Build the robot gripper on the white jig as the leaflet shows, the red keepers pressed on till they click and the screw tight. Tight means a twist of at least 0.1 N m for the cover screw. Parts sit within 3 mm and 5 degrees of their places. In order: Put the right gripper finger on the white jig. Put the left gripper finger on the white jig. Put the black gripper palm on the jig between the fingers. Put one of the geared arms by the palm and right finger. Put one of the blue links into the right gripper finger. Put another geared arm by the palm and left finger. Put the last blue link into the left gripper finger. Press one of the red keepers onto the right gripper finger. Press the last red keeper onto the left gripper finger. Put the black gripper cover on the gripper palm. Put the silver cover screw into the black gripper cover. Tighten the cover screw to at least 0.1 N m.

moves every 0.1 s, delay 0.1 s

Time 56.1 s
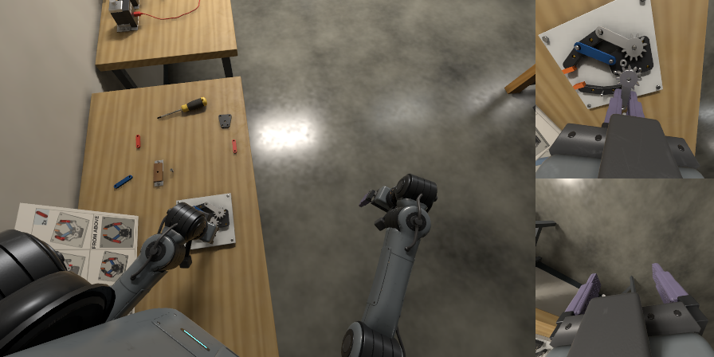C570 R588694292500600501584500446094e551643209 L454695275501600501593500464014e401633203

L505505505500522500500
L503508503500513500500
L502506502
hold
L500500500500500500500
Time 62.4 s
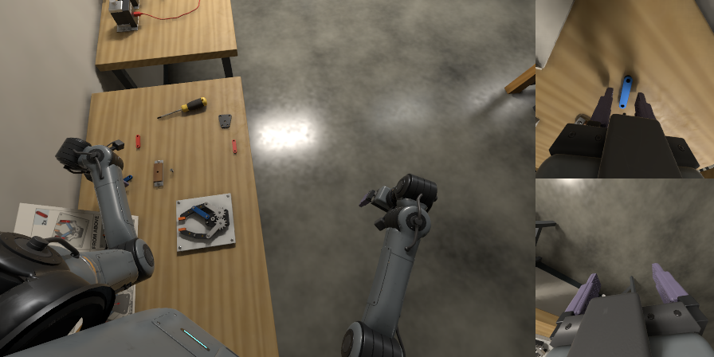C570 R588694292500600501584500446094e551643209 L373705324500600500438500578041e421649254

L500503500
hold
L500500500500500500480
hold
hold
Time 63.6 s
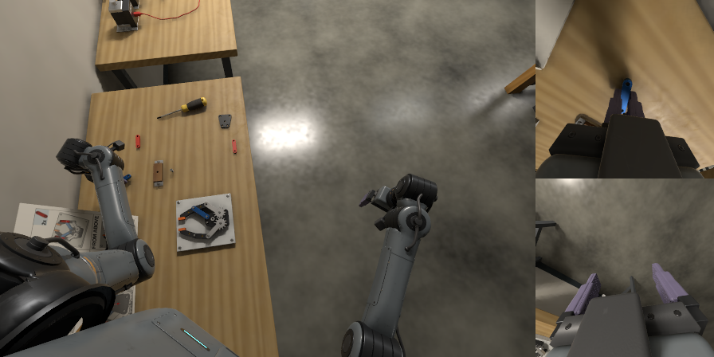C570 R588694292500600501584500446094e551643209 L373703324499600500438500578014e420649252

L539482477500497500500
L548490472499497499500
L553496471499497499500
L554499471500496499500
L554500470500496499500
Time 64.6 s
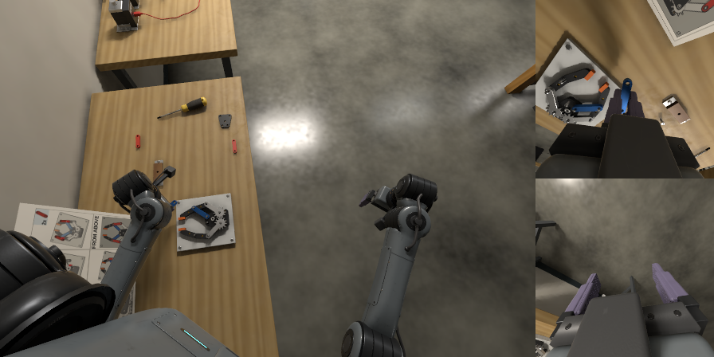C570 R588694292500600500584500446094e551643209 L424695295498600500429499570014e409641212

L547500475500497499500
L540501478
L526504485
L514508492
L507507497500499499500
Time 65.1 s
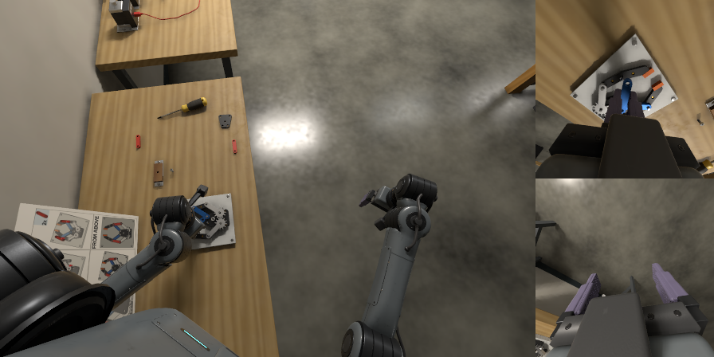C570 R588694292500600501584500446094e551643209 L446695281499600500426499568014e393636216

hold
L499500501500500500500
hold
hold
hold
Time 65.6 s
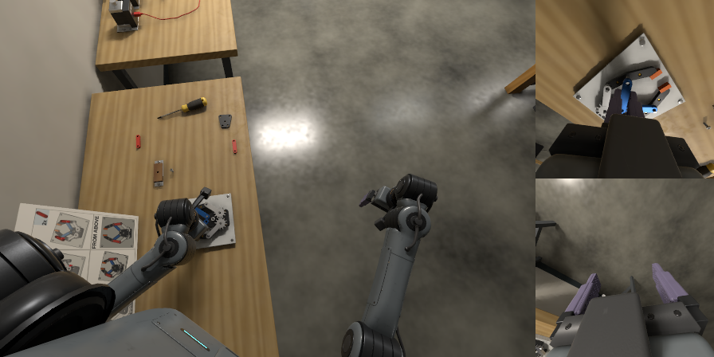C570 R588694292500600501584500446094e551643209 L447697281500600500426500567014e396636214

L500502500
L499504500500500501500
L499505500
L499505500
L500506500
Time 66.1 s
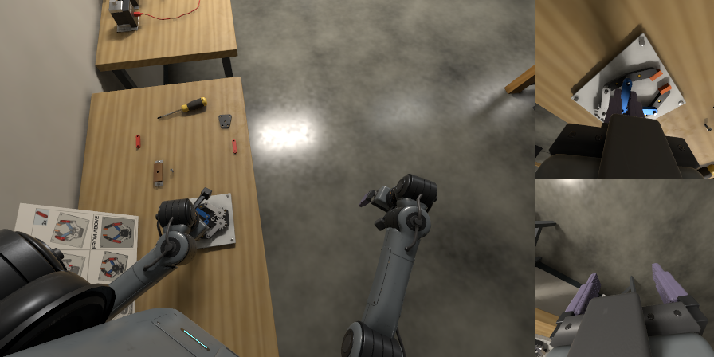C570 R588694292500600501584500446094e551643209 L447699281499600500426499567014e396637214

L500507500
L500508500
L500508500
hold
L500502500
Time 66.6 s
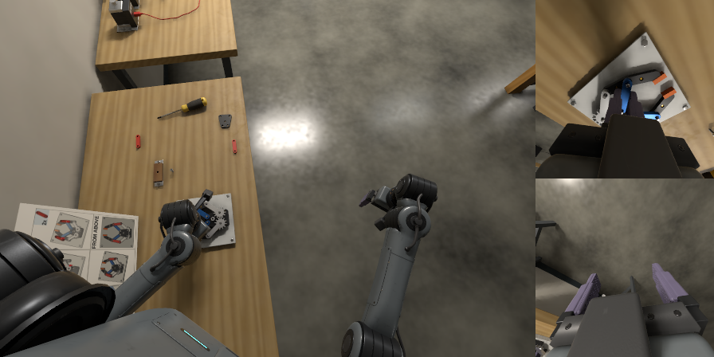C570 R588694292500600501584500446094e551643209 L447702281499600499426500567014e403638210

hold
hold
L500502499500500500514
L500502499500500500507
hold
hold
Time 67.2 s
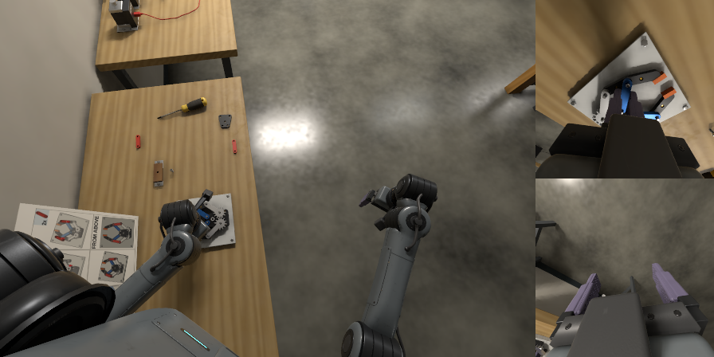C570 R588694292500600501584500446094e551643209 L447702281499600499426500567014e403638210

hold
hold
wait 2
L500491501
L498482504
L488481515500497500500
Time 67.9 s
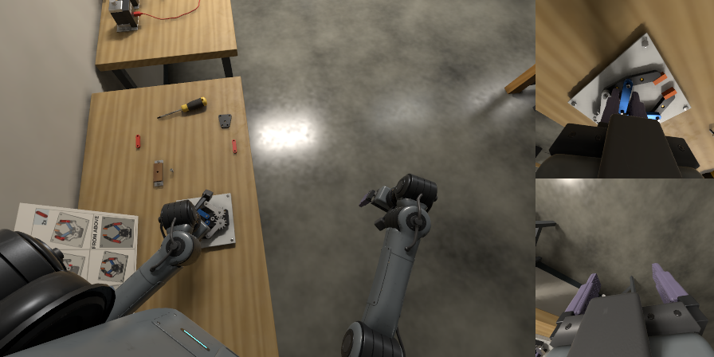C570 R587694292500600501585500447094e550643210 L446701280499600499425500567021e400637210

L479485526500494500519
L472492535500491500500
L465497541500489500500e518514517
L463499544500487500500e517515525
L462499545500485501500e514513531
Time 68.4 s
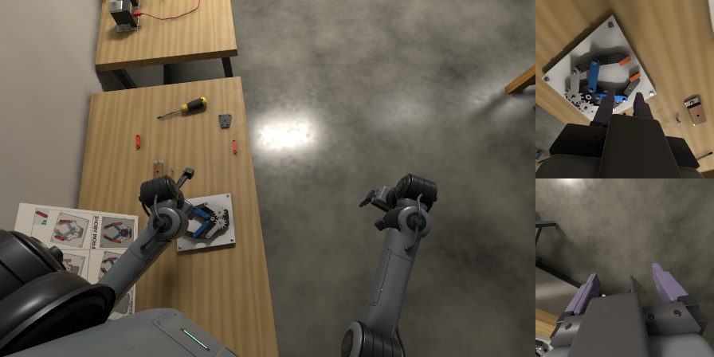C570 R587694292500600501585500447094e550643210 L433694295499600499417500556040e401641218

L462500545500484501500e512511535
L463500545500484500500e509510539
L463500545500483500500e507507541
L463499545501483501500
L463499545501483501500
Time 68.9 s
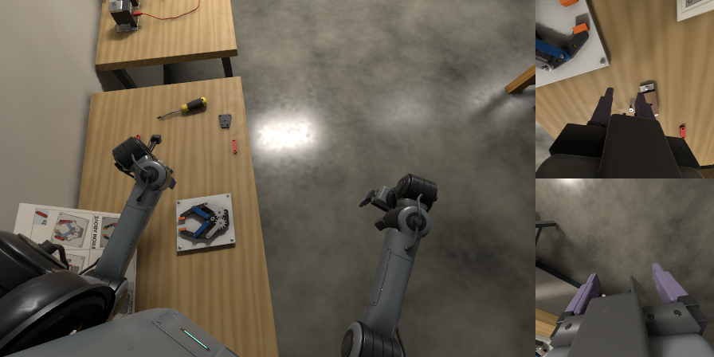C570 R587694292500600501585500447094e550643209 L413694320500600499404500529040e408647238

L462500545500483501500
L463500545500484500500
L463500544501485500500
L464500543501487501500
L464500543500488501500
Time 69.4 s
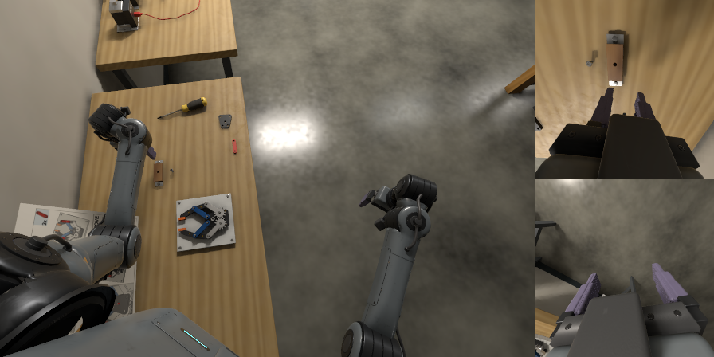C570 R588694292500600501584500446094e551643209 L394695345501600499400501499040e414645266

L468501539500490501500
L474503532501493501500
L484509519
L492514508500499502500
L497511502
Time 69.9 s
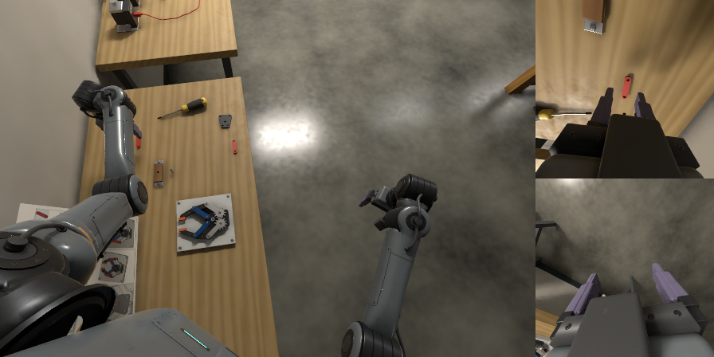C570 R588694292500600501584500446094e551643209 L380697363501600499402501483040e418636289

hold
L500500500501500500500
L500500500
hold
hold
